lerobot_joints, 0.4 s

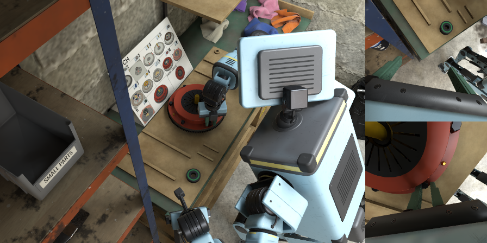R joints 137 17 -92 108 -78 88 -39, 429 -15 72, 0 0 -100, -78 -63 0, 21. L joints 149 115 -79 138 119 -93 -15, 289 398 154, 33 -35 -88, -72 -70 0, 110. Torso joints 301. Base. Camera 89 724 1237, 31 -48 -82, -84 -55 0
{"right_j1.pos": 136.7, "right_j2.pos": 17.3, "right_j3.pos": -92.3, "right_j4.pos": 107.9, "right_j5.pos": -77.9, "right_j6.pos": 87.5, "right_j7.pos": -38.9, "right_grip.pos": 19, "left_j1.pos": 149.2, "left_j2.pos": 114.7, "left_j3.pos": -78.6, "left_j4.pos": 138.1, "left_j5.pos": 118.9, "left_j6.pos": -93.1, "left_j7.pos": -15.5, "left_grip.pos": 100, "t1.pos": 301.0, "forward.pos": 0.0, "left.pos": 0.0, "turn_left.pos": 0.0}

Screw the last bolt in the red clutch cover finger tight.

{"right_j1.pos": 135.0, "right_j2.pos": 18.0, "right_j3.pos": -90.4, "right_j4.pos": 108.5, "right_j5.pos": -78.9, "right_j6.pos": 89.4, "right_j7.pos": -72.7, "right_grip.pos": 19, "left_j1.pos": 149.3, "left_j2.pos": 114.6, "left_j3.pos": -78.3, "left_j4.pos": 138.1, "left_j5.pos": 119.1, "left_j6.pos": -93.2, "left_j7.pos": -15.4, "left_grip.pos": 100, "t1.pos": 299.7, "forward.pos": 0.0, "left.pos": 0.0, "turn_left.pos": 0.0}
